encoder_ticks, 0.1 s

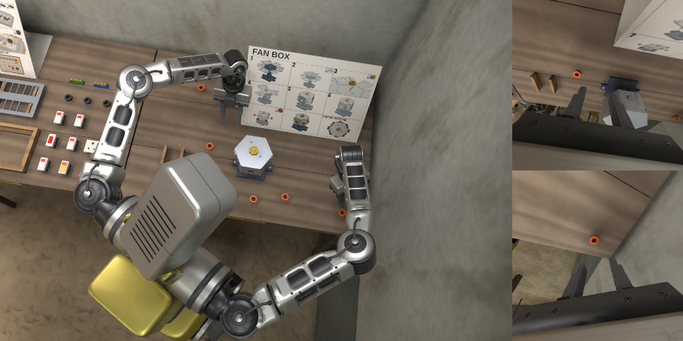R joints 99 28 -120 68 -83 90 -26, 518 -277 121, -17 -34 -92, 89 -45 0, 42. L joints 101 27 -117 64 -54 85 54, 505 179 150, -30 -15 -94, 43 -90 1, 42. Torso joints 438. Base. Camera 54 -214 1353, 28 17 -95, 61 -79 4
3178,2368,688,2826,1106,3074,1748,42,3199,2357,711,2779,1431,3020,2668,42,438,0,0,2048

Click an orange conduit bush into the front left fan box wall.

3148,2368,645,2884,1018,3023,1674,42,3141,2422,708,2818,1459,3059,2603,42,438,0,0,2048
